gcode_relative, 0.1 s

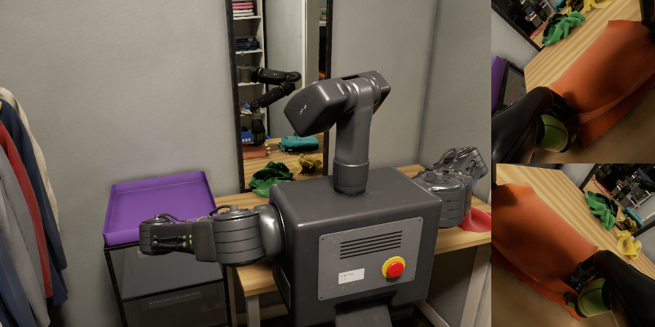R 393 -165 819, 4 1 -100, 98 17 4, 5, tips 15 37 124, 21 56 125, 4 57 124, -12 53 121, -27 55 110. L 386 61 818, 4 -1 -100, -98 18 -4, 0, tips 16 -47 120, 20 -61 125, 4 -57 123, -13 -58 122, -27 -59 110. Base. Camera -564 313 1580, 90 -18 -40, -22 -97 -6

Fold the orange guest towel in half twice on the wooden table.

T1 G91 G1 X-0.4 Y0.2 Z0.4 A0.0 B0.0 C0.0 S0.0
T1 M100 (thumb) 0.0 1.7 -0.9
